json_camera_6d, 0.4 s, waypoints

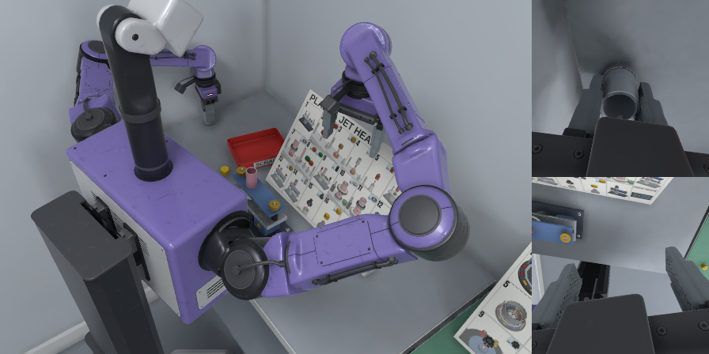R 173 -75 982, 0 72 70, 83 39 -40, 94. L -192 -211 1618, 0 72 70, 37 65 -66, 37. Base. Camera 1014, 0 -72 -70
{"right": {"position": [0.173, -0.075, 0.982], "rotation": [0.560, -0.578, 0.593, 0.828, 0.392, -0.401], "gripper": 0.094}, "left": {"position": [-0.192, -0.211, 1.618], "rotation": [0.929, -0.257, 0.267, 0.371, 0.648, -0.665], "gripper": 0.037}, "base": [0.000, 0.000, 0.000]}

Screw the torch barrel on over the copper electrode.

{"right": {"position": [0.173, -0.076, 0.982], "rotation": [0.563, -0.579, 0.589, 0.826, 0.391, -0.405], "gripper": 0.094}, "left": {"position": [-0.185, -0.220, 1.584], "rotation": [0.881, -0.329, 0.341, 0.473, 0.615, -0.631], "gripper": 0.027}, "base": [0.000, 0.000, 0.000]}
